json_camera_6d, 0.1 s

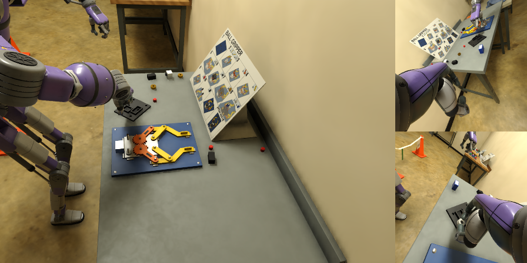R -288 -81 1011, -10 70 70, -4 -71 70, 5, tips 18 33 106, 18 60 108, 7 45 63, -10 43 56. L -473 -459 1277, -11 71 70, -84 -44 32, 17, tips 17 -25 107, 17 -69 108, 6 -44 74, -10 -40 66. Base. Camera 1575, 10 -71 -70
{"right": {"position": [-0.288, -0.081, 1.011], "rotation": [-0.994, -0.040, -0.097, -0.041, -0.709, 0.704], "gripper": 0.005, "thumb": [0.018, 0.033, 0.106], "index": [0.018, 0.060, 0.108], "middle": [0.007, 0.045, 0.063], "ring": [-0.010, 0.043, 0.056]}, "left": {"position": [-0.473, -0.459, 1.277], "rotation": [-0.536, 0.548, -0.642, -0.837, -0.442, 0.322], "gripper": 0.017, "thumb": [0.017, -0.025, 0.107], "index": [0.017, -0.069, 0.108], "middle": [0.006, -0.044, 0.074], "ring": [-0.010, -0.040, 0.066]}, "base": [0.000, 0.000, 0.000]}

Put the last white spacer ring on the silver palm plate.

{"right": {"position": [-0.268, -0.044, 0.973], "rotation": [-0.989, 0.021, -0.147, -0.118, -0.713, 0.691], "gripper": 0.000, "thumb": [0.018, 0.038, 0.103], "index": [0.020, 0.052, 0.103], "middle": [0.007, 0.045, 0.063], "ring": [-0.010, 0.043, 0.056]}, "left": {"position": [-0.473, -0.459, 1.278], "rotation": [-0.536, 0.547, -0.643, -0.837, -0.443, 0.321], "gripper": 0.017, "thumb": [0.018, -0.024, 0.106], "index": [0.017, -0.069, 0.108], "middle": [0.006, -0.044, 0.075], "ring": [-0.010, -0.041, 0.065]}, "base": [0.000, 0.000, 0.000]}
